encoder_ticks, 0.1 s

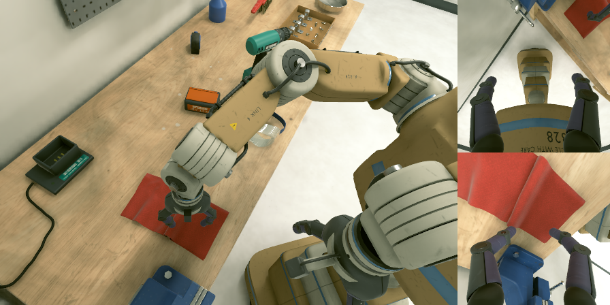R joints 106 8 -119 56 -73 27 -30, 510 -199 66, 2 3 -100, -98 20 -2, 57, tips 0 -39 146, 0 35 147. L joints 148 -14 -117 74 -63 64 -90, 347 5 277, 0 0 -100, 0 -100 0, 126, tips 0 75 146, 0 -74 147. Torso joints 503. Camera 536 38 709, -22 -52 -82, -96 27 9
3253,2136,695,2683,1214,2354,1712,57,0,-39,146,0,35,147,3728,1885,714,2893,1328,2771,1029,126,0,75,146,0,-74,147,503

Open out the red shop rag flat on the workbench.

3256,2111,698,2720,1217,2348,1683,49,0,-35,146,0,31,146,3728,1885,714,2893,1328,2771,1029,126,0,75,146,0,-74,147,503
